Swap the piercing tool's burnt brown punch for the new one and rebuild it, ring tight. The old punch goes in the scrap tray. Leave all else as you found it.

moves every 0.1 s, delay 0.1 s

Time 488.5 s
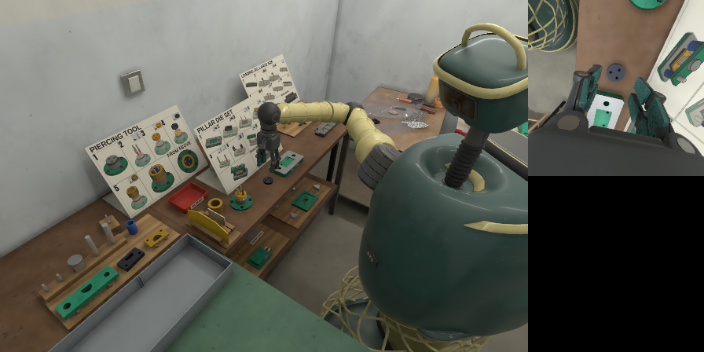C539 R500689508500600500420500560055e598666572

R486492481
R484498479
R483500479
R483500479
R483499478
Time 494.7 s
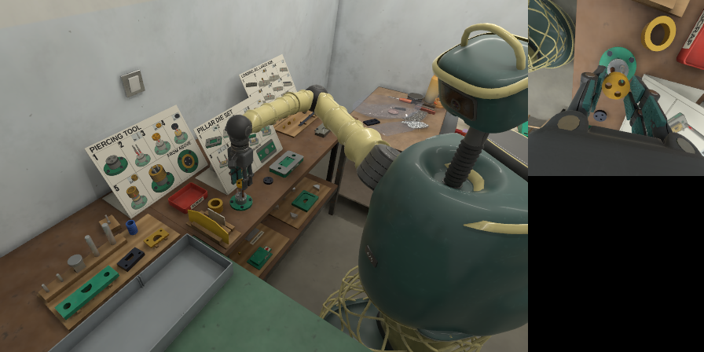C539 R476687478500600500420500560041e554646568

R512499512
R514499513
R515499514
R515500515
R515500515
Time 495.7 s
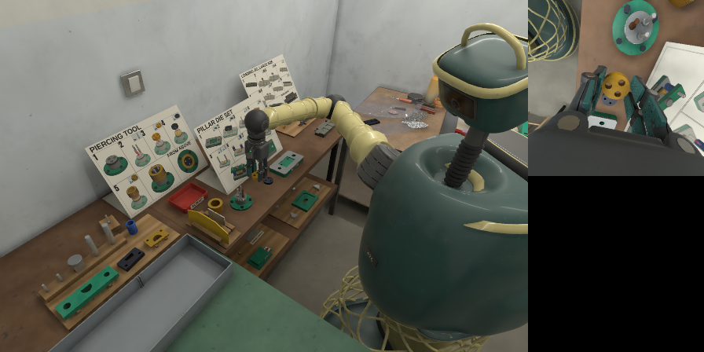C539 R490691492500600500420500560041e576657572

R503520501
R501520500
R501520500
R500520500
R500518499
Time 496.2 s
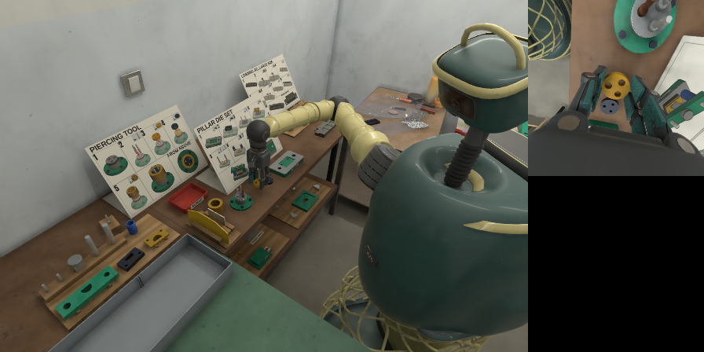C539 R492702493501600500420501560041e580659572

R500515499
R501512499
R500510500
R500508500
R500506499
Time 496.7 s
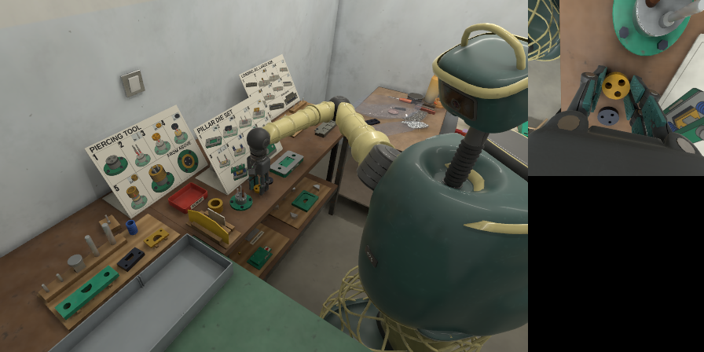C539 R491710493500600500420501560041e582660572

hold
hold
hold
R500500500500500500515
R500500500500500500513
hold
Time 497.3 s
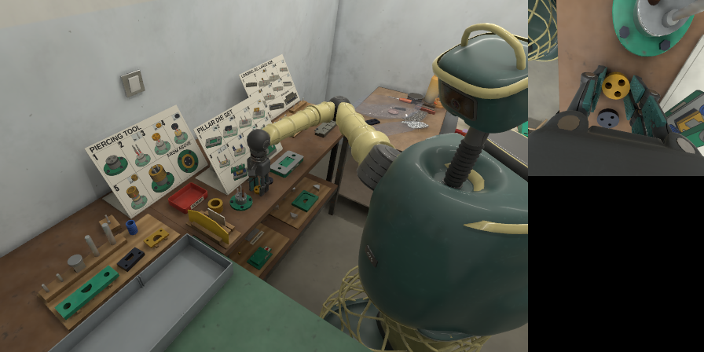C539 R491710493500600500420500560048e582660572

hold
hold
R500497499
R500495499
R500493499
R500492500
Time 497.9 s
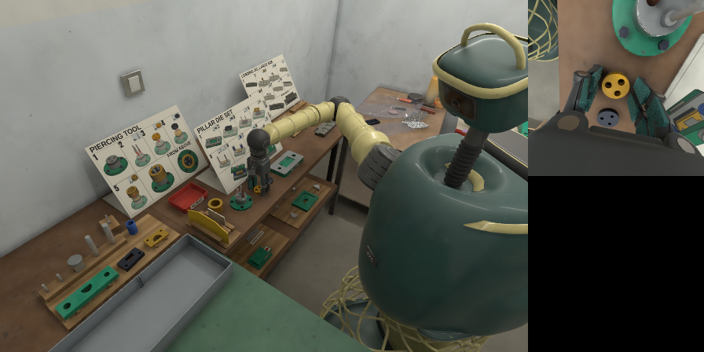C539 R491709493500600500420500560055e581660572

R500491500
R501490499
R501488499
R500486500500502500500
R500485500500506500500
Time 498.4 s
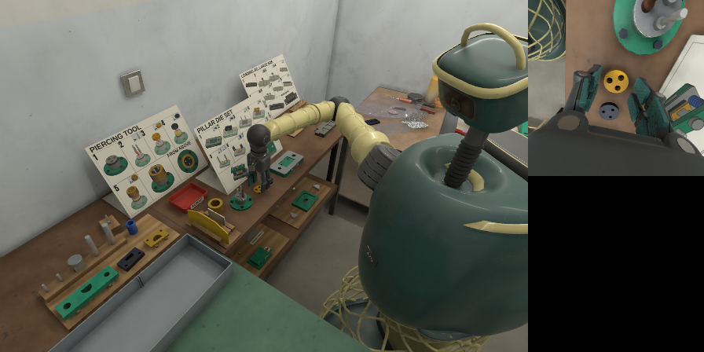C539 R491704493500600500420500560055e581660572

R500485499500511500500
R500484499500515500500
R500484499500518499467
R500485498500519499500
R499485497500519500500
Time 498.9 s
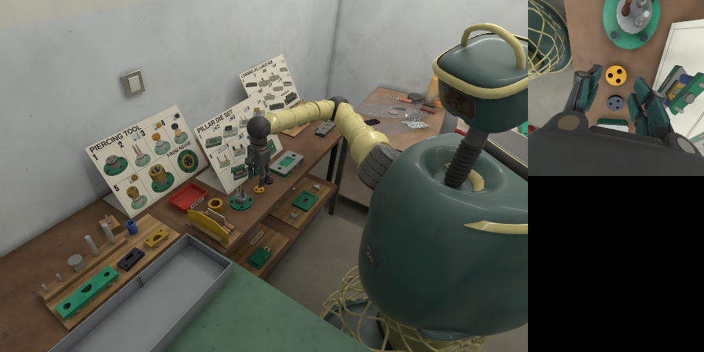C539 R491696493500600499435501576048e580660572

R498485495501519500500
R496487493501519500500
R495489490500519500500
R495492489500519500500
R494494487500519500500
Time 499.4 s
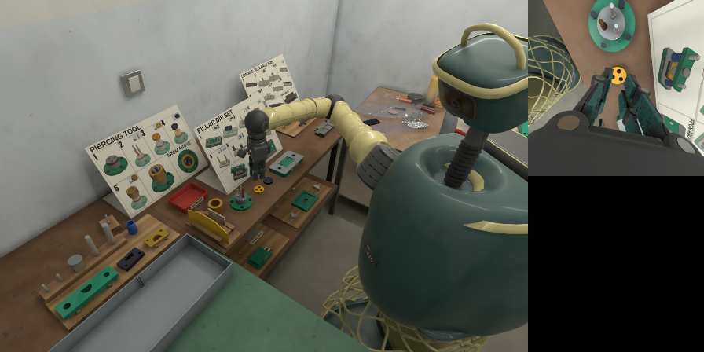C539 R490689490500600500466500594022e574657572

R493497486500519500500
R493499485500519500500
R494499486500519500500
R494499486500519500500
R493500486500519500500
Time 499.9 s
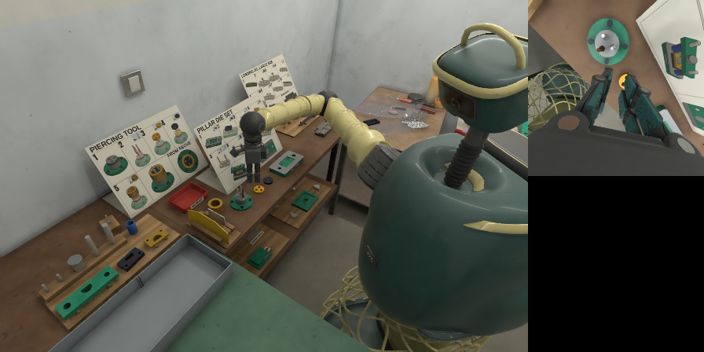C539 R486687482500600500506500600022e564651570

R493501485500519500500
R493500486499518500500
R494500487500517500500
R495500488500516500500
R495500489500514501500
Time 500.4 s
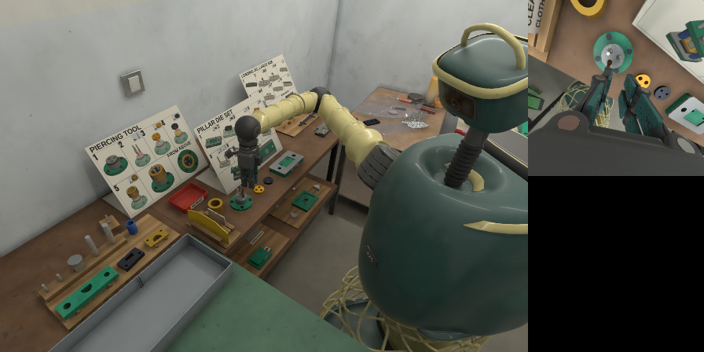C539 R482688475501600500539500592022e555646568

R496500491500511501500
R497500493500509500500
R498499494500508500500
R498499495500506500500
R499500497500504500500
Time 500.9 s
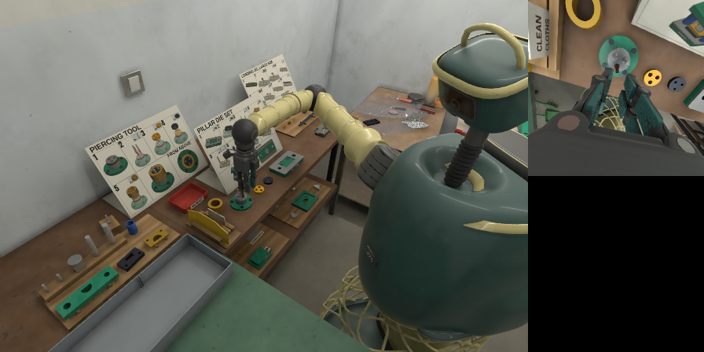C539 R480688471500600500556500583022e551644567

R500500498
hold
hold
hold
R500502500
R500505500
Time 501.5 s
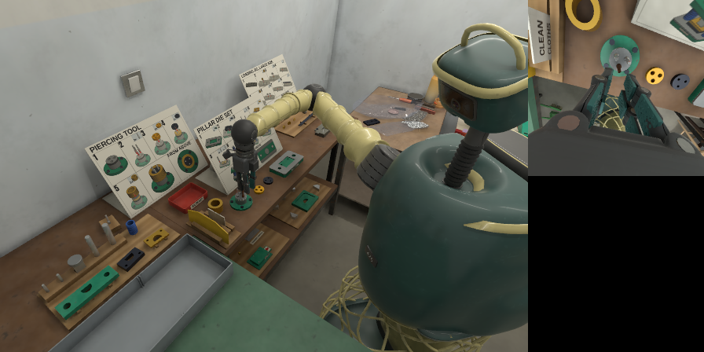C539 R480688470500600500558500582022e551644567

R500508501
R500509501
R500510500
R500510500
R500510500
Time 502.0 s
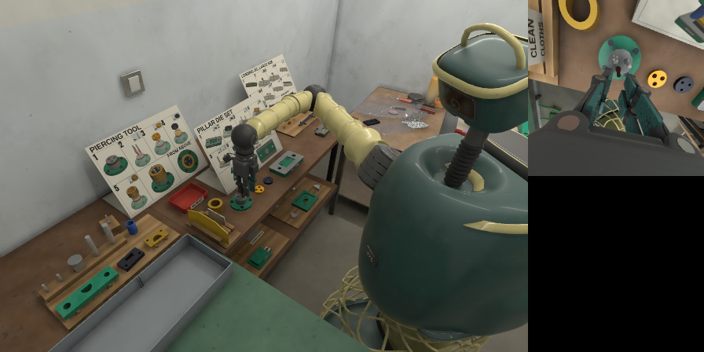C539 R480693471500600500557500582022e551644567

R500510499
R500508499
R500506500
R501503500
hold
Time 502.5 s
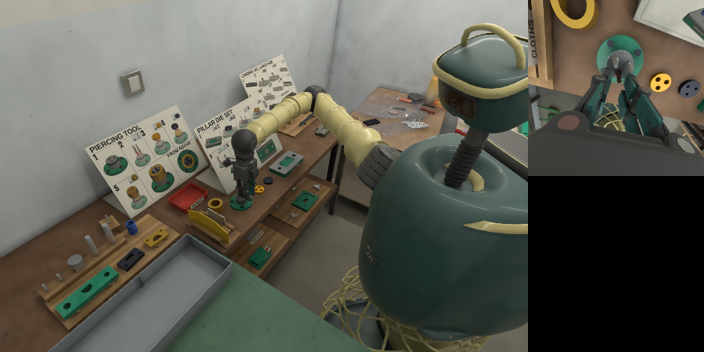C539 R480697471500600500557500582022e552645567

R500500499
hold
R500500499500500500478
hold
hold
hold
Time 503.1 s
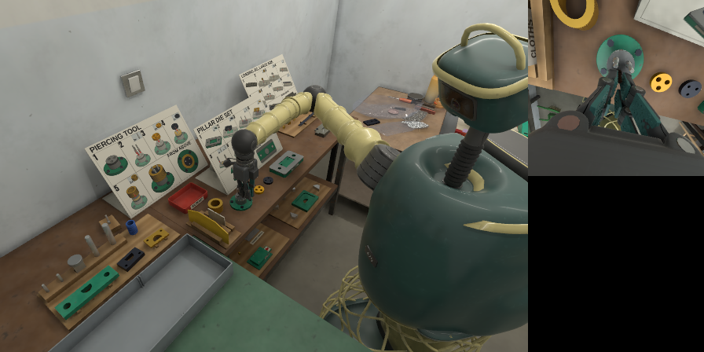C539 R480697471500600500557500582005e552645567

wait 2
R500498500
R500497500
R501496499
R501496499
R500496500
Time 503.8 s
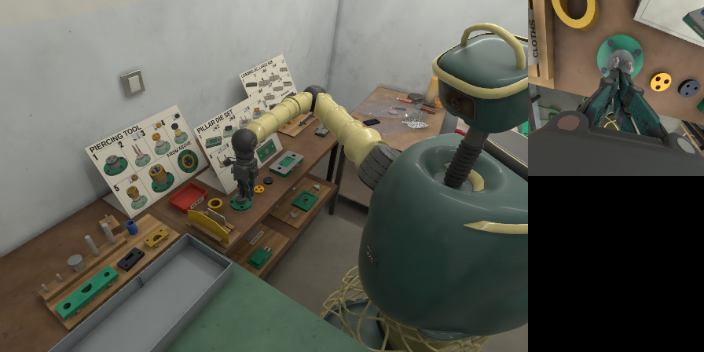C539 R480696471500600500557500582005e552645567

R500496500
hold
hold
hold
R501497500
R501495500
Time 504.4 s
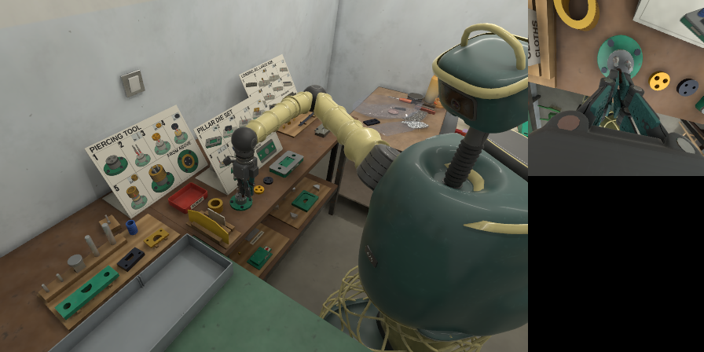C539 R480695471500600500557500582005e552645567

R500492499
R500490499
R500490500
R500491500
R500491499
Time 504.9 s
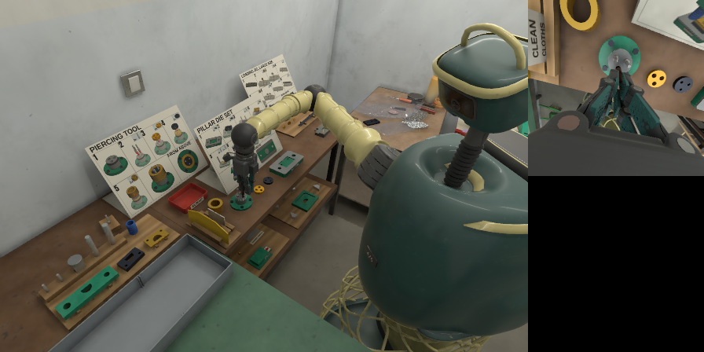C539 R480690471500600500558500582005e551644567

R500490499
R500491500
R500494500
R500497499
hold
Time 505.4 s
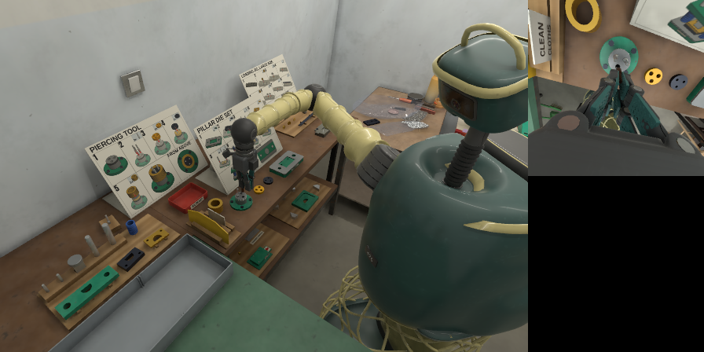C539 R480687471500600500558500582005e551644567

hold
hold
R500496500
R500493500
R501490499
R500488499
